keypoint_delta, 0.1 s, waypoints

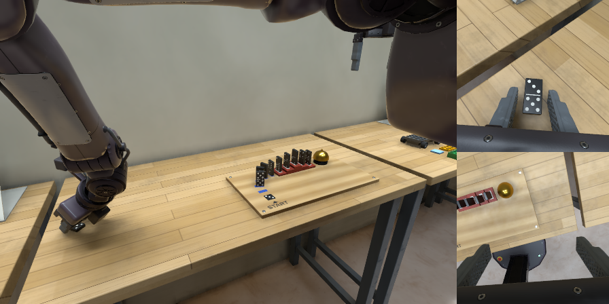R 417 42 739, 0 100 0, 98 0 22, 110. L -373 359 468, -65 71 26, 37 0 93, 38. Base. Camera 379, -1 38 93, 100 2 0

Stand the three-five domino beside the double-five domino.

R501500500499500500499500500 L499503500499499495503499504 B500500500
